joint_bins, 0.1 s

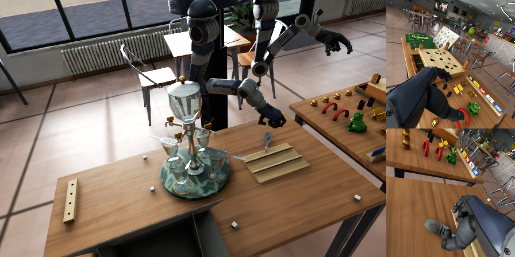R joints -12 -11 2 111 16 -66 -20, 380 -91 71, -3 6 -100, 87 49 1, 28, tips 16 17 107, 16 77 108, 7 43 74, -10 40 66, -21 39 60. L joints -24 4 66 134 29 -80 40, 431 325 313, 67 -46 -58, -57 -82 0, 85, tips 15 4 124, 24 -96 126, 7 -96 125, -10 -40 66, -21 -39 59. Torso joints 593. Base. Camera 867 -878 765, -65 46 -61, 63 77 -10

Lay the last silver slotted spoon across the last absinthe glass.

128 128 129 125 128 130 123 60 129 131 127 129 125 128 129 128 127 127 128 127 128 128 128 128 128 128 128 128 128 128 224 128 128 128 128 128 128 128 128 128 128 128 128 128 128 128 128 128 128 128
